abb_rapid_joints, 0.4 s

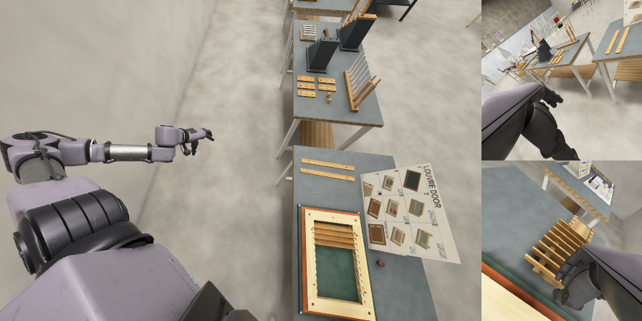R joints -29 41 97 29 -83 152, 197 -542 92, 24 18 -95, -77 -56 -30, 14, tips 15 32 124, 22 61 126, 5 61 126, -11 40 66, -27 38 59. L joints -44 71 121 14 -35 59, 362 437 260, 0 0 -100, -100 0 0, 96, tips 15 12 123, 26 -105 124, 5 -106 125, -16 -106 122, -40 -102 103. Torso joints 743. Base. Camera 204 40 954, 30 27 -92, 67 -74 0
T_ROB_R: MoveAbsJ [-29.5,41.2,96.9,29.0,-82.8,151.9], vmax, fine, tool0;
T_ROB_R: g_MoveTo 14.2;
T_ROB_R: Set_thumb [14.8,32.0,124.3];
T_ROB_R: Set_index [21.7,61.2,125.6];
T_ROB_R: Set_middle [5.0,61.1,125.6];
T_ROB_R: Set_ring [-11.3,40.0,66.2];
T_ROB_R: Set_little [-27.1,37.8,59.3];
T_ROB_L: MoveAbsJ [-44.3,71.0,121.5,14.5,-35.1,58.9], vmax, fine, tool0;
T_ROB_L: g_MoveTo 96.0;
T_ROB_L: Set_thumb [15.0,12.0,123.1];
T_ROB_L: Set_index [25.9,-105.4,124.4];
T_ROB_L: Set_middle [5.0,-106.2,125.3];
T_ROB_L: Set_ring [-16.1,-106.3,121.7];
T_ROB_L: Set_little [-39.7,-102.0,103.2];
Set_torso [742.8];
Set_base [0.0,0.0,0.0];

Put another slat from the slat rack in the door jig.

T_ROB_R: MoveAbsJ [-39.1,46.9,94.0,29.6,-79.8,154.4], vmax, fine, tool0;
T_ROB_R: g_MoveTo 13.9;
T_ROB_R: Set_thumb [14.9,32.0,124.4];
T_ROB_R: Set_index [21.3,60.8,125.2];
T_ROB_R: Set_middle [5.0,60.5,124.9];
T_ROB_R: Set_ring [-11.5,40.4,65.9];
T_ROB_R: Set_little [-27.3,37.3,59.3];
T_ROB_L: MoveAbsJ [-44.3,71.0,121.5,14.4,-35.2,58.9], vmax, fine, tool0;
Set_base [0.2,-0.1,0.0];
